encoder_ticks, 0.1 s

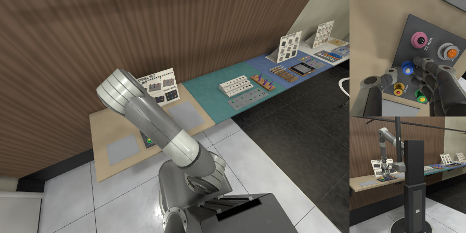R joints -47 46 -33 115 38 38 122, 511 161 47, 0 0 -100, -87 -49 0, 30, tips 0 -26 176, 30 22 177, 0 27 179, -30 21 177. Torso joints 862. Base. Camera 9 137 871, 55 -16 -82, -28 -96 0
1512,2575,1677,3359,2475,2476,3434,30,0,-26,176,30,22,177,0,27,179,-30,21,177,862,0,0,2048

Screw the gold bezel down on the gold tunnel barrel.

1567,2540,1744,3361,2380,2448,3208,34,0,-29,176,30,26,178,0,28,179,-30,26,177,862,0,0,2048
